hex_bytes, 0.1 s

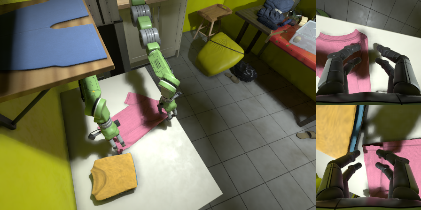R -188 732 245, 18 95 -25, -55 31 77, 36, tips 18 -26 146, 18 26 146, -18 26 146, -18 -26 146. L 67 735 417, 3 100 -4, 58 -5 -81, 37, tips 18 26 147, 18 -26 146, -18 -26 146, -18 26 147. Base. Camera 792, 2 84 55, 100 -2 0

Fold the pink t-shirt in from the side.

7FC7E6796800800800B7A8008008008008008008008008008008008007FF7F0792800800800B6C800800800800800800800800800800800800800800800
